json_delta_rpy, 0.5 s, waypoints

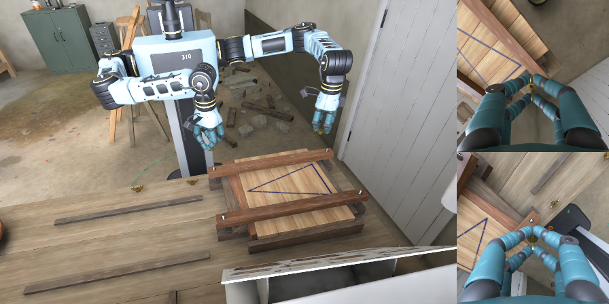R 465 66 197, -1 -1 -100, -73 -68 1, 0, tips 18 -6 130, 19 7 131, -19 7 131, -19 -6 131. L 474 450 194, 0 -1 -100, -73 69 -1, 0, tips 19 5 130, 19 -8 131, -19 -7 131, -19 6 130. Base. Camera 1121 26 676, -78 11 -62, 19 98 -6

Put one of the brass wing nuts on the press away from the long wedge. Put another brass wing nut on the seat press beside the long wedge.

{"right": {"position": {"x": 2.3, "y": 4.6, "z": 1.0}, "rotation": {"roll": 0.7, "pitch": -0.4, "yaw": 3.3}, "thumb": {"thumb_x": 0.0, "thumb_y": 23.4, "thumb_z": -14.9}, "index": {"index_x": 0.0, "index_y": -37.0, "index_z": -30.2}, "middle": {"middle_x": 0.0, "middle_y": -36.9, "middle_z": -30.1}, "ring": {"ring_x": 0.0, "ring_y": 36.8, "ring_z": -30.0}}, "left": {"position": {"x": -2.3, "y": 40.5, "z": 3.6}, "rotation": {"roll": 0.6, "pitch": 0.3, "yaw": 10.2}, "thumb": {"thumb_x": -0.2, "thumb_y": -25.2, "thumb_z": -16.9}, "index": {"index_x": 0.0, "index_y": 38.3, "index_z": -30.6}, "middle": {"middle_x": 0.0, "middle_y": 37.0, "middle_z": -30.1}, "ring": {"ring_x": 0.0, "ring_y": -36.7, "ring_z": -29.4}}, "base": {"forward": -0.5, "left": 0.2, "turn_left": -0.1}}
